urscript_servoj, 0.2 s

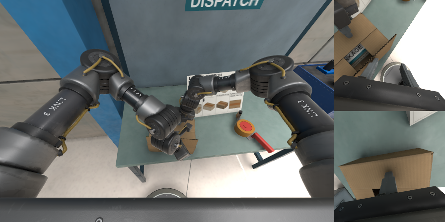R joints 88 13 -118 88 -51 1 -13, 528 -72 967, 1 19 -98, -3 -98 -19, 0. L joints 90 -6 -113 123 -57 -36 -31, 344 -78 1033, 22 -40 -89, -88 -47 -1, 60. Torso joints 900. Base. Head 0 52. Camera 124 0 1590, 62 0 -78, 0 -100 0
servoj([1.5337, 0.2235, -2.0568, 1.5295, -0.8838, 0.0258, -0.2241]) # right
rq_move(255) # right
servoj([1.5744, -0.1015, -1.9705, 2.1473, -0.9894, -0.6294, -0.5442]) # left
rq_move(116) # left
set_torso([0.900])
set_base([0.000, 0.000, 0.0000])
set_head([-0.0004, 0.8989])

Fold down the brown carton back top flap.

servoj([1.5234, 0.2196, -2.0641, 1.5084, -0.8777, 0.0279, -0.2383]) # right
rq_move(254) # right
servoj([1.5224, -0.0226, -1.9706, 2.1234, -0.9061, -0.7297, -0.6539]) # left
set_base([0.000, 0.000, -0.0003])
